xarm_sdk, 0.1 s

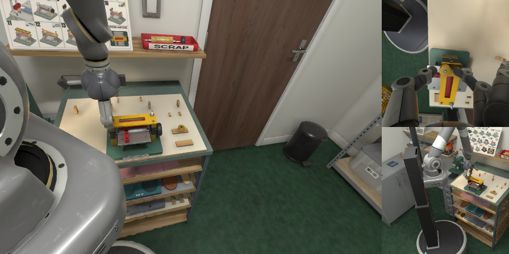R 391 215 955, 0 0 -100, 69 72 0, 38, tips 0 -32 176, 30 123 158, 0 29 178, -30 125 157. Base. Camera 65 -191 1374, 70 26 -66, 45 -88 13
arm.set_servo_cartesian([390.8, 214.9, 955.1, 179.8, 0.2, 136.1])
arm.set_gripper_position(211)
arm.move_thumb(0.0, -31.7, 175.8)
arm.move_index(30.3, 123.3, 158.3)
arm.move_middle(0.0, 29.4, 178.2)
arm.move_ring(-30.3, 124.5, 156.9)
base.move(0.0, 0.0, 0.0)

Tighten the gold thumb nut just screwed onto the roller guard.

arm.set_servo_cartesian([390.6, 214.0, 954.9, 179.9, 0.2, 162.1])
arm.set_gripper_position(210)
arm.move_thumb(0.0, -31.4, 175.7)
arm.move_index(30.3, 125.0, 156.7)
arm.move_middle(0.0, 29.5, 178.1)
arm.move_ring(-30.3, 124.9, 156.5)
